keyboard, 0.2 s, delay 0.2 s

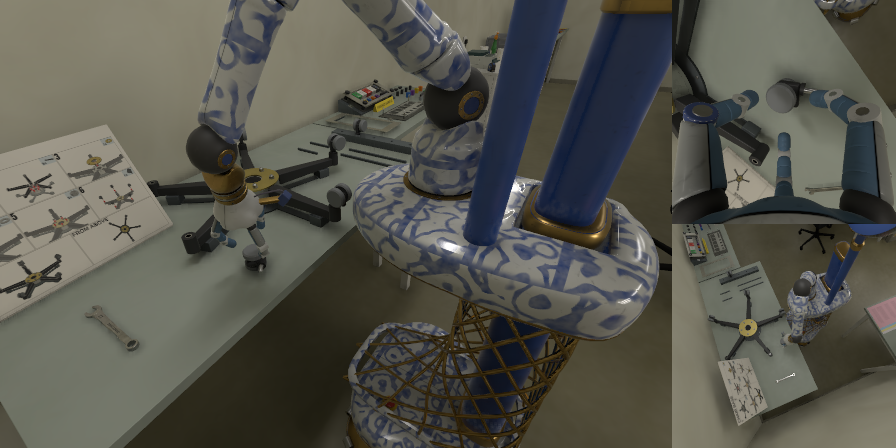R -196 422 571, 0 94 34, -35 32 -88, 66, tips 0 -41 147, 35 21 146, -35 21 146. Base. Camera 1296, -2 56 83, 100 3 0

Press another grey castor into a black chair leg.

> a2 r2 w8 k6 q12 l2
